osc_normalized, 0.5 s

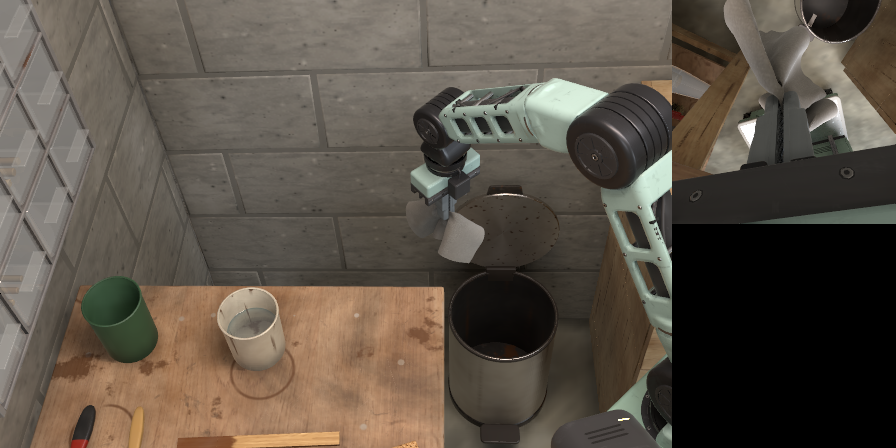R 731 -129 882, 1 0 -100, -9 -100 0, 3. Camera 30 560 2069, 53 -35 -77, -65 -76 -10

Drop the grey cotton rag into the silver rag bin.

[0.016, -0.332, -0.654, -0.007, 0.009, -0.147, 1.00]
